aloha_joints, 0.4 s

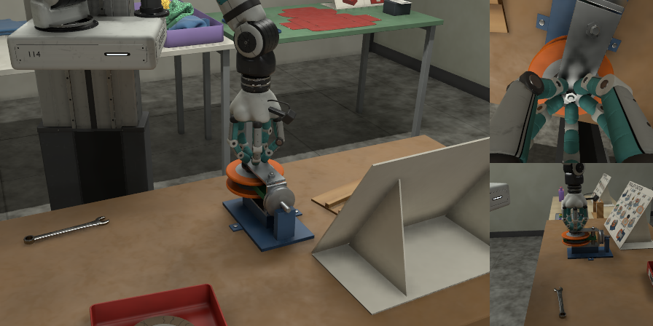R joints -58 39 107 0 34 163, 332 436 129, 0 0 -100, -26 -97 0, 21, tips 0 -20 146, 17 -6 146, 10 15 146, -10 15 146, -17 -5 146. Torso joints 861. Camera 1439 381 664, -89 3 -45, 3 100 1
[-1.012, 0.686, 1.866, -0.001, 0.587, 2.843, 0.13, 0.000, -0.020, 0.146, 0.017, -0.006, 0.146, 0.010, 0.015, 0.146, -0.010, 0.015, 0.146, -0.017, -0.005, 0.146, 0.861]

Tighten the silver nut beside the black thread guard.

[-1.013, 0.685, 1.863, -0.001, 0.592, 2.783, 0.15, 0.000, -0.021, 0.146, 0.019, -0.006, 0.146, 0.011, 0.016, 0.146, -0.011, 0.016, 0.146, -0.019, -0.006, 0.147, 0.861]
